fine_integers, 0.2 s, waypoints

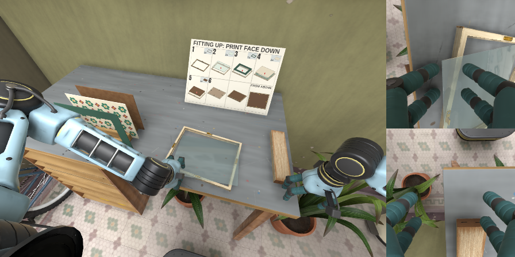R 386 -262 915, 0 0 -100, 0 100 0, 80, tips 19 -48 131, 19 48 131, -19 48 131, -19 -48 131. L 380 144 885, 50 -4 -86, 86 5 50, 27, tips 19 22 131, 19 -21 131, -19 -22 131, -19 22 131. Base. Head 14 49. Camera 129 19 1434, 64 16 -75, 25 -97 0
38628,-26223,91548,75,31406,11,7977,1852,-4818,13096,1857,4778,13109,-1857,4792,13129,-1857,-4787,13102,38018,14395,88539,18714,19415,4617,2736,1856,2207,13139,1857,-2149,13067,-1857,-2166,13111,-1857,2202,13106,0,0,0,2490,8494

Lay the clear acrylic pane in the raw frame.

38616,-26231,91520,73,31402,11,7963,1852,-4787,13078,1857,4816,13105,-1857,4800,13121,-1857,-4796,13095,39130,14404,88500,18705,19417,4612,2777,1857,2208,13142,1857,-2185,13084,-1857,-2164,13116,-1857,2203,13111,12,1,-1,2483,8495
